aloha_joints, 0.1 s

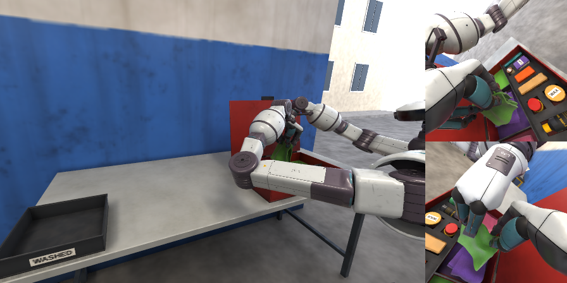R joints 121 26 -60 84 100 -83 -34, 797 26 1032, 7 2 -100, 0 100 2, 3, tips 23 39 155, 31 64 155, 5 61 155. L joints 117 38 -56 104 97 -80 -28, 715 27 1031, 19 -2 -98, 0 100 -2, 4, tips 20 -42 154, 31 -65 155, 6 -68 156. Torso joints 276. Base. Camera -113 907 1361, 87 -40 -28, -41 -91 2
[2.037, 0.656, -0.978, 1.822, 1.694, -1.403, -0.486, 0.04, 0.020, -0.042, 0.154, 0.031, -0.065, 0.155, 0.006, -0.068, 0.156, 2.108, 0.456, -1.045, 1.463, 1.740, -1.448, -0.585, 0.03, 0.023, 0.039, 0.155, 0.031, 0.064, 0.155, 0.005, 0.061, 0.155, 0.276, 0.000, 0.000, 0.000]

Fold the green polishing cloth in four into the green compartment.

[2.037, 0.659, -0.977, 1.824, 1.694, -1.403, -0.485, 0.00, 0.023, -0.066, 0.146, 0.030, -0.052, 0.150, 0.006, -0.059, 0.152, 2.108, 0.455, -1.046, 1.463, 1.738, -1.448, -0.587, 0.00, 0.023, 0.066, 0.146, 0.029, 0.048, 0.148, 0.006, 0.054, 0.151, 0.276, 0.002, -0.019, 0.000]
